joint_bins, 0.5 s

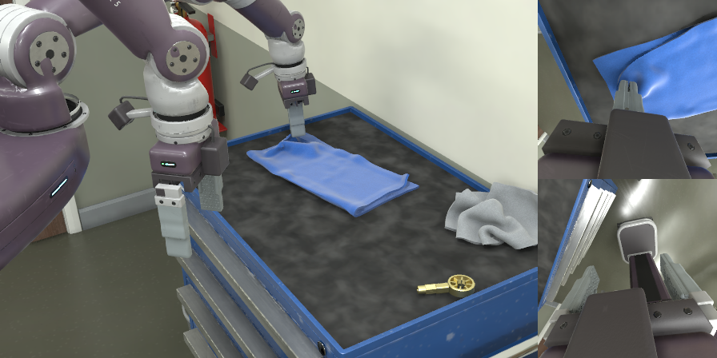R joints -41 29 3 112 0 36 41, 344 64 225, 0 0 -100, 0 -100 0, 94. L joints 66 72 12 47 3 45 -44, 291 697 45, 6 5 -100, 42 -91 -2, 1. Torso joints 930. Camera 685 -619 708, -29 82 -49, 95 30 -6

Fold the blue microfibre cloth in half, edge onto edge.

128 128 128 128 128 128 128 255 128 128 128 128 128 128 128 0 128
